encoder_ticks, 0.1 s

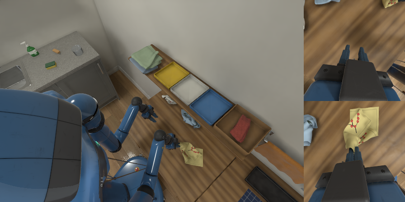R joints -49 12 99 -30 -101 66, 462 51 86, 46 -22 -86, -44 -90 -1, 6. L joints 35 -7 124 32 -107 -65, 403 299 99, 38 -36 -85, -69 -73 0, 30. Torso joints 659. Base. Camera 260 -185 1138, 15 52 -84, 91 -41 -9
1496,2187,3177,1706,904,2804,6,2441,1964,3464,2417,832,1305,30,659,0,0,2048

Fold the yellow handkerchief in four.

1478,2209,3120,1733,898,2871,3,2452,1972,3452,2412,826,1286,30,659,0,0,2048
